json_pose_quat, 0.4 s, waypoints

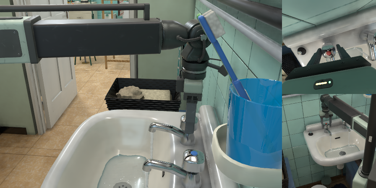R 454 671 128, 0 0 -100, 66 -75 0, 60. Camera 879 150 508, -72 57 -40, 62 78 0
{"arm": {"position": [0.454, 0.671, 0.128], "rotation": [0.000, -0.936, -0.352, 0.002], "gripper": 0.060}}

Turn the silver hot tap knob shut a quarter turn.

{"arm": {"position": [0.455, 0.671, 0.127], "gripper": 0.048}}
